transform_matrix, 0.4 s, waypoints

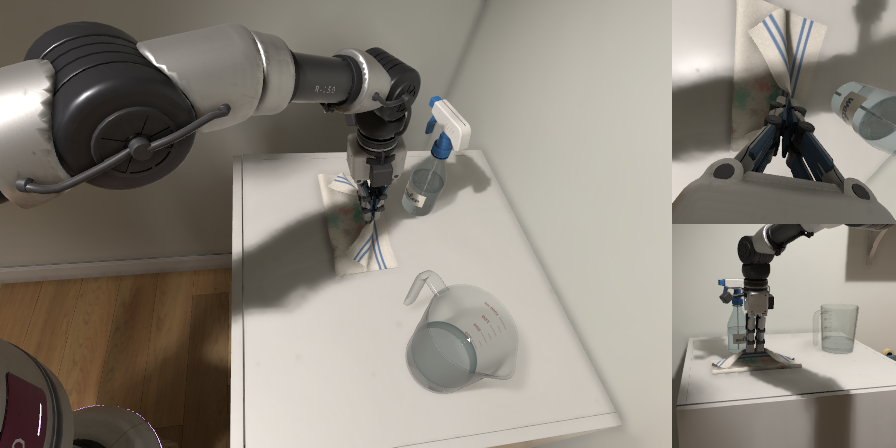R 643 335 922, 12 0 -99, 99 3 12, 2. Camera 451 -98 1470, 18 57 -80, 98 -15 11
matrix: -0.029 0.993 0.115 0.643 1.000 0.029 0.003 0.335 -0.001 0.115 -0.993 0.922; gripper: 0.002

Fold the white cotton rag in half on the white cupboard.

matrix: -0.029 0.989 0.147 0.652 1.000 0.029 0.000 0.335 -0.004 0.147 -0.989 0.899; gripper: 0.003
